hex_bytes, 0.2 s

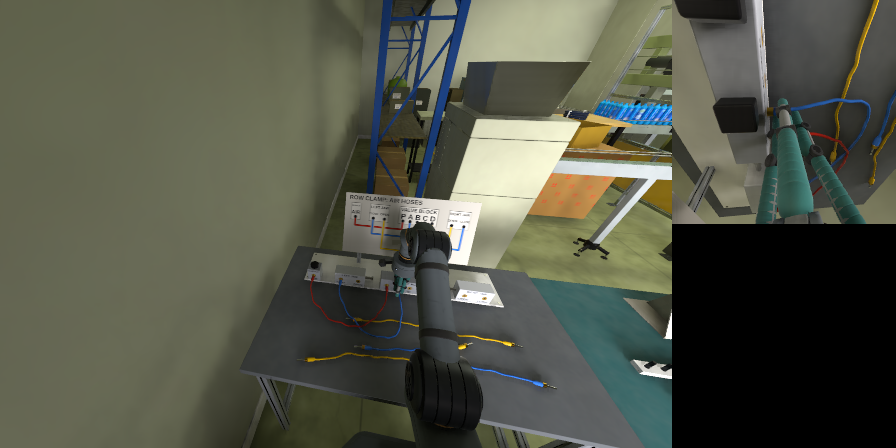R 272 806 627, 0 100 1, 55 1 -83, 19. Base. Camera 856, 0 58 81, 100 0 0

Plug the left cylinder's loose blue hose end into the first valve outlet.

8008008007F37F77FFC5A800800800
